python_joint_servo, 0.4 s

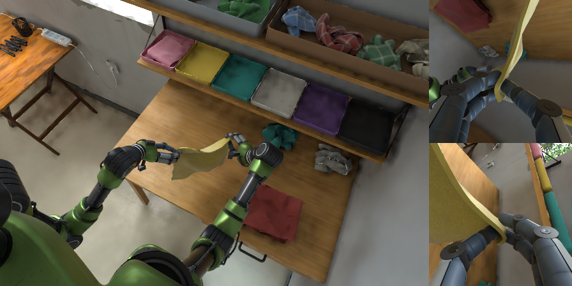R joints 6 24 88 37 -108 -38, 670 -102 1057, 48 80 -34, 49 8 87, 0, tips 0 -6 146, 12 6 148, -12 5 147. L joints -23 -9 140 -21 -82 -82, 491 36 1107, 57 -61 -56, 57 78 -26, 0, tips 0 7 146, 12 -6 147, -12 -5 148. Torso joints 687. Base. Camera 123 -305 2017, 45 22 -86, 46 -89 1
right.servo_j([0.108, 0.416, 1.545, 0.644, -1.892, -0.671])
right.gripper.move(0.000)
right.move_thumb(0.000, -0.006, 0.146)
right.move_index(0.012, 0.006, 0.148)
right.move_middle(-0.012, 0.005, 0.147)
left.servo_j([-0.408, -0.150, 2.445, -0.362, -1.424, -1.431])
left.gripper.move(0.000)
left.move_thumb(0.000, 0.007, 0.146)
left.move_index(0.012, -0.006, 0.147)
left.move_middle(-0.012, -0.005, 0.148)
torso.move(0.687)
base.move(0.000, 0.000, 0.000)

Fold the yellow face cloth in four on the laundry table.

right.servo_j([0.118, 0.379, 1.670, 0.533, -1.844, -0.832])
right.move_thumb(0.000, 0.012, 0.137)
right.move_index(0.012, -0.009, 0.141)
right.move_middle(-0.012, -0.008, 0.141)
left.servo_j([-0.611, -0.252, 2.406, -0.701, -1.291, -1.309])
left.move_thumb(0.000, -0.010, 0.137)
left.move_index(0.012, 0.007, 0.141)
left.move_middle(-0.012, 0.011, 0.140)
